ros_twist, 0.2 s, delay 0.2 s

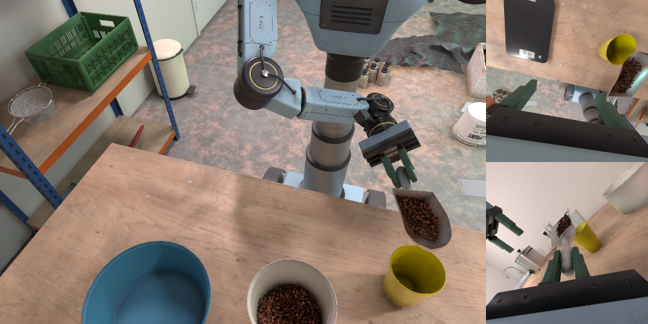R 386 176 128, 93 37 1, 31 -77 -56, 21. L 460 359 246, 0 0 -100, 0 -100 0, 110. Camera 880 48 684, -60 -27 -75, -34 94 -7

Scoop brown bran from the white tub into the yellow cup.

right_twist: {linear: {x: -0.002, y: -0.003, z: 0.005}, angular: {x: -0.02, y: 0.10, z: 0.02}}
right_gripper: {position: 0.000}
left_twist: {linear: {x: 0.000, y: 0.000, z: 0.000}, angular: {x: 0.00, y: 0.00, z: 0.00}}
left_gripper: {position: 0.110}
